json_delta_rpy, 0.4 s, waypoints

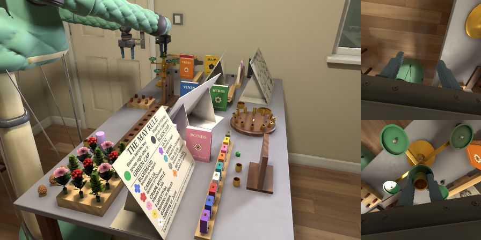R 939 142 236, 0 0 -100, 99 11 0, 27. L 743 303 214, 0 -1 -100, 40 -92 1, 69. Base. Camera -333 -1381 750, 61 64 -47, 73 -69 0

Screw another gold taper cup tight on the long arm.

{"right": {"position": {"x": 4.0, "y": -15.6, "z": 30.5}, "rotation": {"roll": -0.1, "pitch": 0.1, "yaw": 7.6}, "grip": 0.37}, "left": {"position": {"x": -0.3, "y": -0.1, "z": 0.3}}}
